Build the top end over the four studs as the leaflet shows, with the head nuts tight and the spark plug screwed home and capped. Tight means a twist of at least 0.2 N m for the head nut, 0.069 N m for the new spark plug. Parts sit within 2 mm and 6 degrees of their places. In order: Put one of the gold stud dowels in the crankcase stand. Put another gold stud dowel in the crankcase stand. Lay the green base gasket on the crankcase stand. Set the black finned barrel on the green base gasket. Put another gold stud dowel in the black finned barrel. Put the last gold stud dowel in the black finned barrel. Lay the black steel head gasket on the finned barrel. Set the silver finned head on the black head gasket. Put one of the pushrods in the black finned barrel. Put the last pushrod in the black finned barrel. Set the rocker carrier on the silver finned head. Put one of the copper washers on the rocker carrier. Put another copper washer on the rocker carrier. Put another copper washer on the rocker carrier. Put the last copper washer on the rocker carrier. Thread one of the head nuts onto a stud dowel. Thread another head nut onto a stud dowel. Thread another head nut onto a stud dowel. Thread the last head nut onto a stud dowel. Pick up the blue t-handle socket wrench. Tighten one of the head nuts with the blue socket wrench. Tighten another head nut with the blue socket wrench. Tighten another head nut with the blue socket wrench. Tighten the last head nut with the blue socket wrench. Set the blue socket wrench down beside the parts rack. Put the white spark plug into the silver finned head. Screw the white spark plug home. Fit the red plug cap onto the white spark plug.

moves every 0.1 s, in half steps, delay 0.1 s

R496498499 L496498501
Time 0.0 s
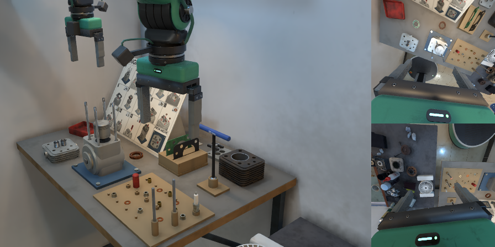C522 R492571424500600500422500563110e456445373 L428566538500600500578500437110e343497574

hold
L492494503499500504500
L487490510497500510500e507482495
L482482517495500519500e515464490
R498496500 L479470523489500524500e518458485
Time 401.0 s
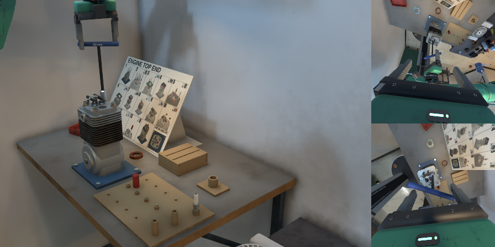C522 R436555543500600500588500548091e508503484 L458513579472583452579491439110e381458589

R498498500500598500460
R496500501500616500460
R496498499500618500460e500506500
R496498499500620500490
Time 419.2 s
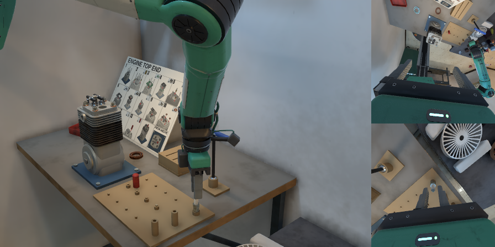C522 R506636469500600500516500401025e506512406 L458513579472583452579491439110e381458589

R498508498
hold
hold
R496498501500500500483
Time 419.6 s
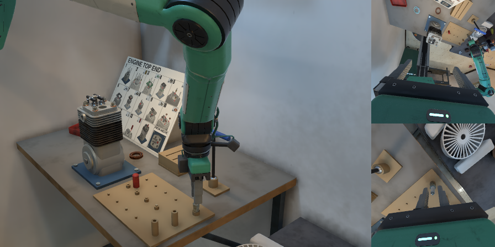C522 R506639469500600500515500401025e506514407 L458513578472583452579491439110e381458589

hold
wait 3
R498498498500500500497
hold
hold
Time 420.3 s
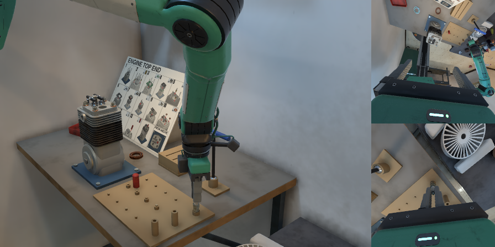C522 R506639469500600500516500401010e506514407 L458513579472583452579491439110e381458589

hold
R498484500
R496468501
R491452505500494500500
R482442513500488500500
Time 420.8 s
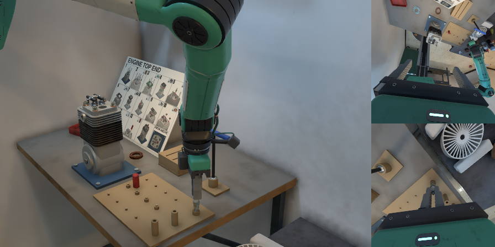C522 R506636469500600500516500401010e506512405 L458513579472583452579491439110e381458589

R465444527500474500500
R448450544500460500500
R429446558500446500500
R419438570500438500500
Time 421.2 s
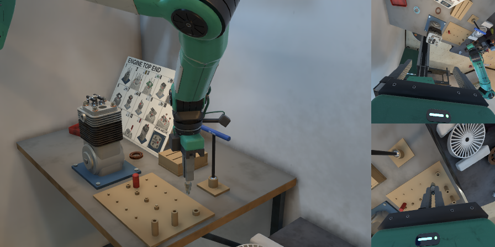C522 R499624475500600500534500406010e506509404 L458513578472583452579491439110e381458589

R414430575500432500500e519508550
R412428577500430500500e521510566
R414428575500430500500e521512574
R414428575500430500500e520514582
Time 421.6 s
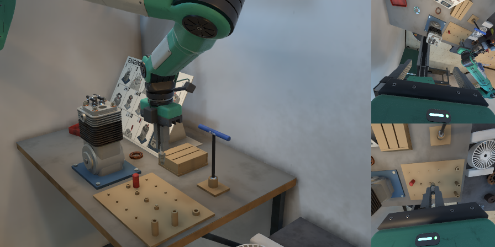C522 R482610491500600500575500434010e510511414 L458513579472583452579491439110e381458589

R413426573500430500500e519510592
R413426573500430500500e517504607
R412428575500430500500e513500619
R412430577500432500500e504496631
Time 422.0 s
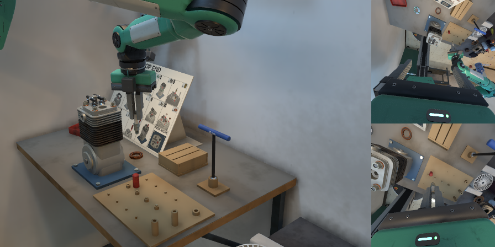C522 R463594507501600500598499481010e514513433 L458513578472583452579491439110e381458589

R415434573500436500500e498490628
R422438565500440500500
R435452552500450500500
R450470535498462500500
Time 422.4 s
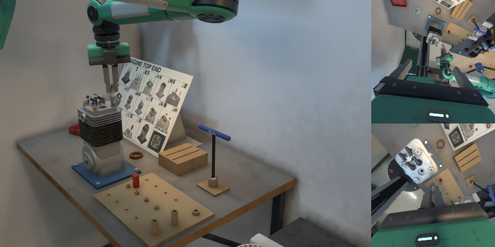C522 R446580523501600501595499530010e513511461 L458513579472583452579491439110e381458589

R467500521500476502500
R480526513500486502500
R489536506500494500500
R494530503
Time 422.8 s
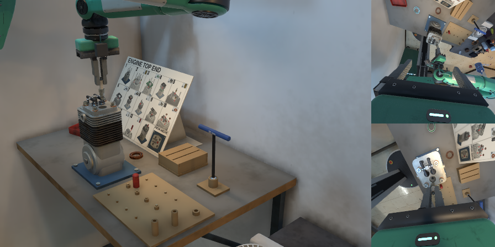C522 R438580528500600500587500549010e511512472 L458513578472583452579491439110e381458588

R496516501
hold
hold
hold
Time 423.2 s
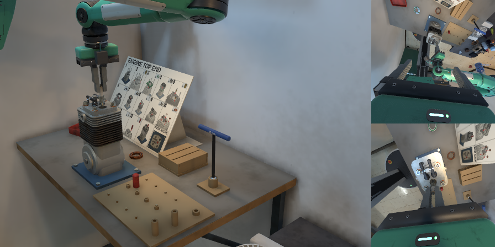C522 R438584529500600500587500550010e510514473 L458513579472583452579491439110e381458589

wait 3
R498500500
R496502501
R496504501
R496506503
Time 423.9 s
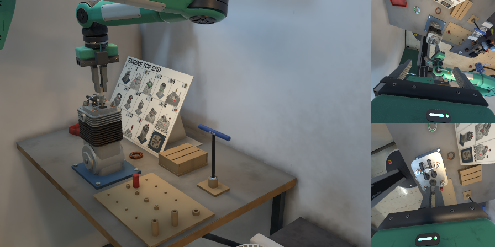C522 R438584529500600500587500550010e510514473 L458513579472583452579491439110e381458589

R494508503
R494506503
R496506501
R496506499
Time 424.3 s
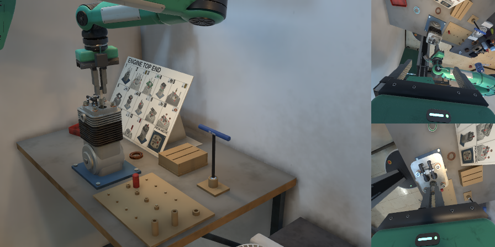C522 R438586529500600500587500550010e509515474 L458513579472583452579491439110e381458589

R496508499
R496506501
R496506501
R496508501
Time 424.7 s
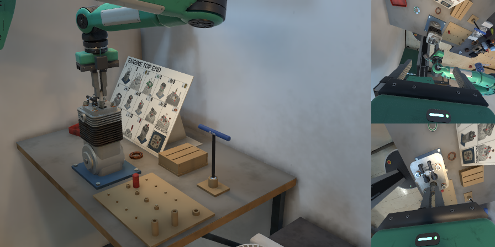C522 R437588529500600500587500550010e509516474 L458513578472583452579491439110e381458589

R496498501
R496496501
hold
hold
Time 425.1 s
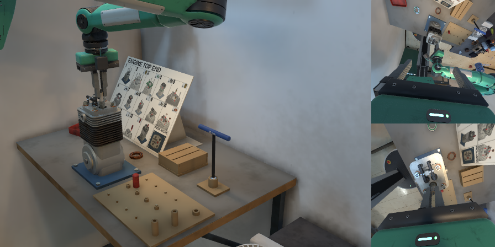C522 R438588529501600500587499550010e509516474 L458513579472583452579491439110e381458589

hold
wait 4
R494498501
hold
R494500499
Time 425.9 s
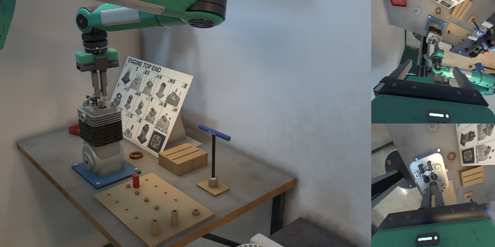C522 R437588530501600500587499550010e509516474 L458513578472583452579491439110e381458589

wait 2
R495500497
hold
R498500498
R498500500
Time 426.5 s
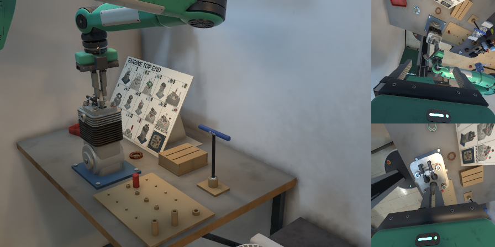C522 R437588529501600500587499550010e509516474 L458513579472583452579491439110e381458589

hold
R496498501
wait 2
R496500501
R496504501
R496506501
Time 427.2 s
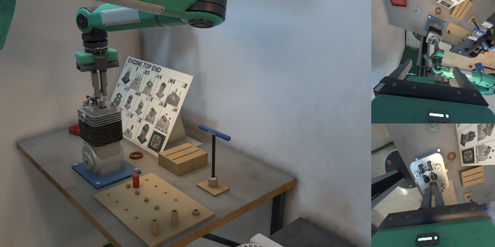C522 R437588529501600500587499550010e509516474 L458513578472583452579491439110e381458589

R496498501
hold
hold
hold
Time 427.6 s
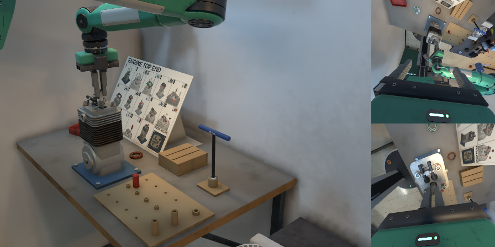C522 R437588530501600500587499550010e509516474 L458513579472583452579491439110e381458589

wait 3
R496500501
hold
R494500501
R492500501
R492500499
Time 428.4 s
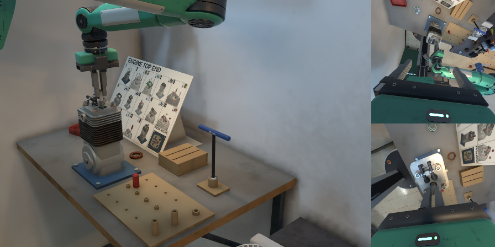C522 R437588530501600500587499550010e509516474 L458513578472583452579491439110e381458589

R493500497
R495500497
R497500496
R499500496
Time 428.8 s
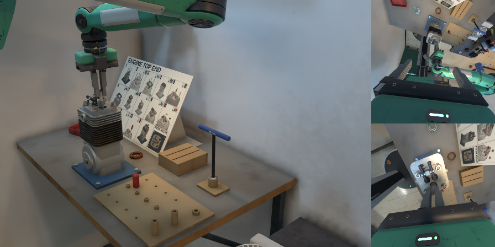C522 R437588530501600500587499550010e509516474 L458513579472583452579491439110e381458589

R500500500
R500500502
R498500502
R494498501
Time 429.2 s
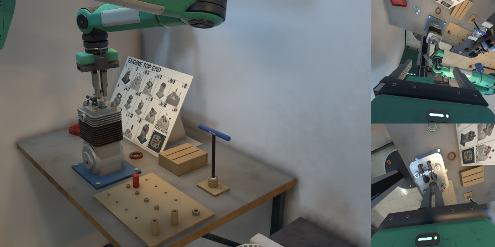C522 R438588529500600500587500550010e509516473 L458513578472583452579491439110e381458589

hold
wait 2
R496500501
R496502501
R496504501
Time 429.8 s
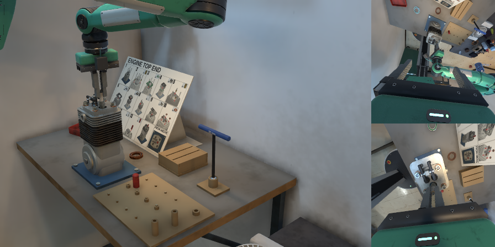C522 R437588530501600500587499550010e509517474 L458513578472583452579491439110e381458589

R498504500
hold
hold
hold
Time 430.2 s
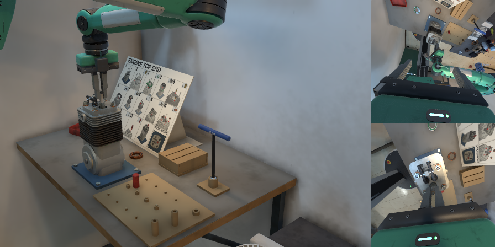C522 R438589530500600500587500550010e509517474 L458513579472583452579491439110e381458589

R498498500500546500500
R498500500500592500500
R498500498502610500500
R496498501502612500500
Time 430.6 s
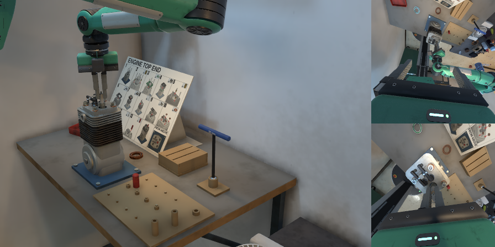C522 R438590529500600500600500508010e509520472 L458513578472583452579491439110e381458589

R496498501500612500500
R496498501500610500500
R496498501502610500500
R496498499502612500500
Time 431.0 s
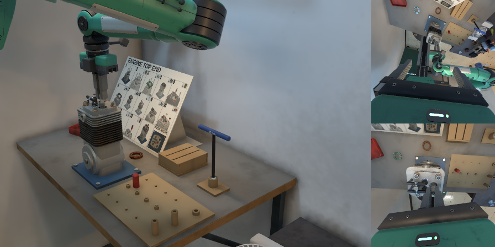C522 R438590529500600500565500424010e507529468 L458513578472583452579491439110e381458589

R496498499500612500500
R496498499500612502500
R494498499500612502500
R494498499500612500500
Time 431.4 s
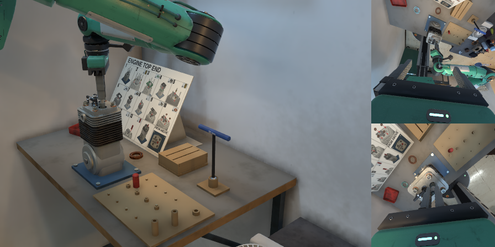C522 R438590529500600500497500400010e505535465 L458513579472583452579491439110e381458589

R494496499500610500500e486530490
R494496499500610500500
R494496499500612500500
R494496499502612502500
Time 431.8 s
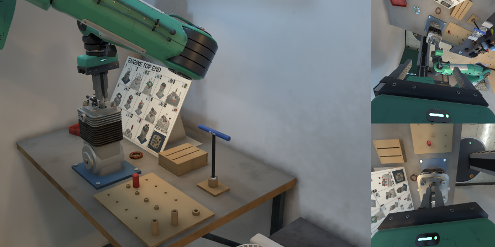C522 R438590529500600500417500444010e500544461 L458513579472583452579491439110e381458589

R494496501502610502500
R494498501500610500500
R494498501500612500500e486522498
R494498501500612502500e492510499
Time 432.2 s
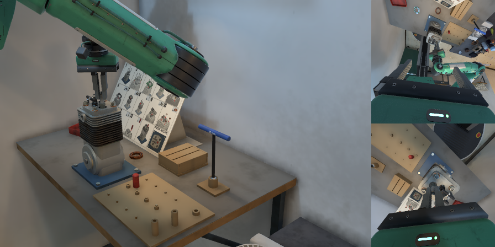C522 R438590529500600500401500513010e496551459 L458513578472583452579491439110e381458589

R494498501500612502500e498500502
R494498501500612500500e498502502
R494498501500610500500e498502502
R494498501502610502500e498500500
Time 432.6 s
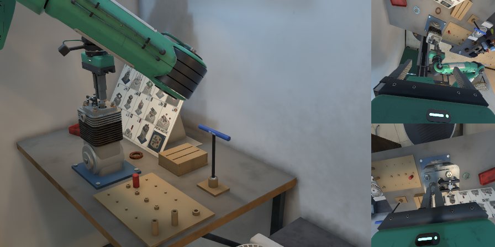C522 R438590529500600500444500583010e495552459 L458513578472583452579491439110e381458589

R494498501502612500500e498504500
R494498501500604500511
R494498501500564500500
R496498501500524500500
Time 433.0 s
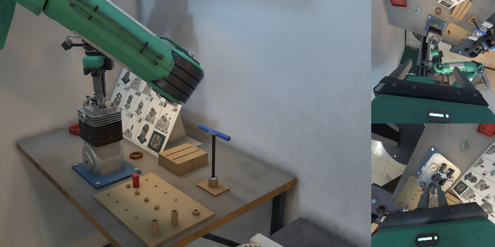C522 R437590529500600500517500599021e494554459 L458513579472583452579491439110e381458589

hold
hold
hold
hold
R498498498
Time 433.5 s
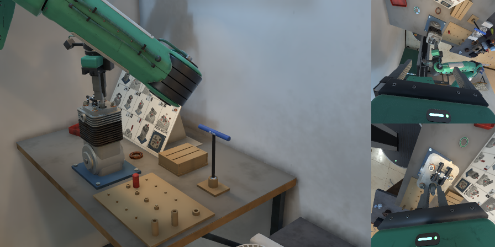C522 R437590529500600500522500598021e493556458 L458513579472583452579491439110e381458588

hold
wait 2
R498498500500452500500
R496498499500402500500e528458514
R498498498500384500500
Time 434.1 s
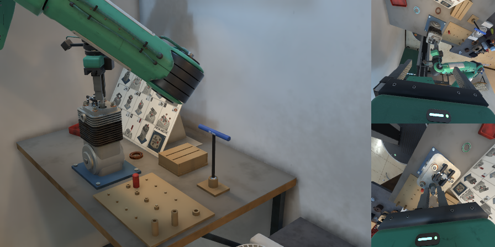C522 R437590529500600500497500600021e494554459 L458513578472583452579491439110e381458588

R498498498500384500500
R498498498500384500500
R498498498500384500500e525456517
R498498500500384500500
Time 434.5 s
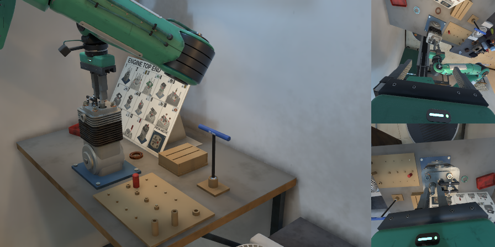C522 R438590529500600500421500562021e500545461 L458513579472583452579491439110e381458589

R498498500500384500500
R498498500500384500500
R498498498500382500500
R498498498500382498500e515458518
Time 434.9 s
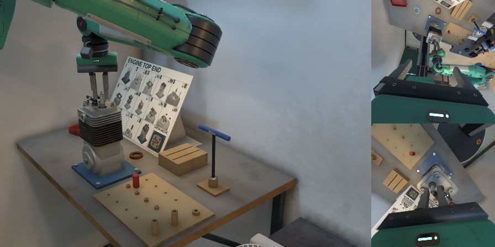C522 R438590529500600500402500479021e504536465 L458513579472583452579491439110e381458588

R498498500500384498500
R498498500500384500500
R498498500498384500500
R498498500500384498500
